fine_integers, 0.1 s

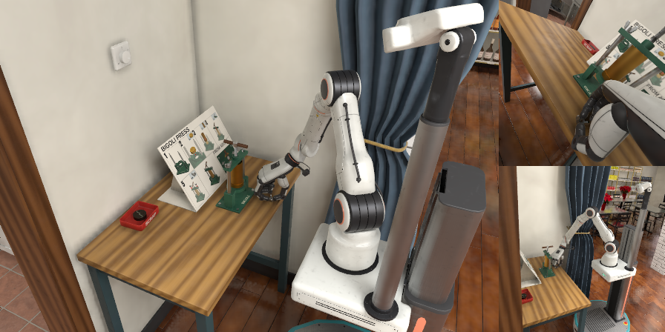R 449 -303 847, 1 1 -100, 89 46 2, 4, tips 25 46 154, 26 81 155, 9 62 103, -14 57 91, -30 56 83. Base. Camera -30 911 1889, 36 -75 -55, -90 -43 0
44947,-30313,84698,16379,26792,284,385,2479,4613,15355,2610,8091,15537,898,6166,10251,-1387,5727,9144,-3011,5589,8262,0,0,0

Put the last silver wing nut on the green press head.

44962,-30299,85017,16392,26781,276,0,2563,5431,15100,2781,7348,15279,898,6166,9751,-1387,5727,8744,-2911,5689,7861,-4,-1,3
